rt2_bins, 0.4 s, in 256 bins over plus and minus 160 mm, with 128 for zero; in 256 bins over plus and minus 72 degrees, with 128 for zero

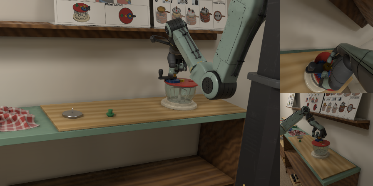R 591 -55 969, -1 0 -100, 70 -72 0, 19, tips 23 29 129, 23 83 131, 8 52 88, -13 48 79. Camera -775 794 1303, 86 -43 -25, -43 -90 7

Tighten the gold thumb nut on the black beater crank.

0 129 128 128 128 128 186 213 128 128 128 128 128 128 128 128 128 128 128 128
